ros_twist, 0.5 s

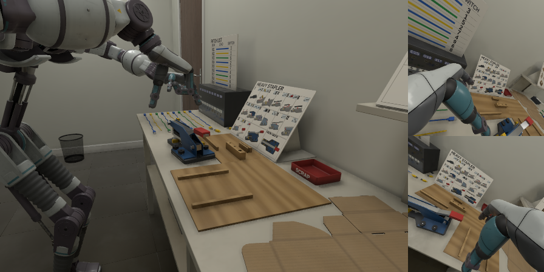R 561 -355 252, -1 0 -100, 98 17 -1, 85, tips 21 -14 152, 21 129 153, 9 54 93. L 616 214 224, 15 -88 -44, -98 -17 0, 83, tips 22 14 152, 21 -125 154, 9 -55 93. Camera 534 -1143 385, 14 95 -30, 99 -14 0

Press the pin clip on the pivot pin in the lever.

right_twist: {linear: {x: 0.008, y: 0.089, z: -0.016}, angular: {x: 0.00, y: 0.00, z: 0.03}}
right_gripper: {position: 0.067}
right_thumb: {thumb_x: 0.000, thumb_y: 0.031, thumb_z: 0.002}
right_index: {index_x: 0.000, index_y: -0.022, index_z: 0.003}
right_middle: {middle_x: 0.000, middle_y: 0.000, middle_z: 0.000}
left_twist: {linear: {x: 0.000, y: 0.000, z: 0.000}, angular: {x: 0.00, y: 0.00, z: 0.00}}
left_gripper: {position: 0.083}
left_thumb: {thumb_x: 0.000, thumb_y: 0.000, thumb_z: 0.000}
left_index: {index_x: 0.000, index_y: 0.000, index_z: 0.000}
left_middle: {middle_x: 0.000, middle_y: 0.000, middle_z: 0.000}
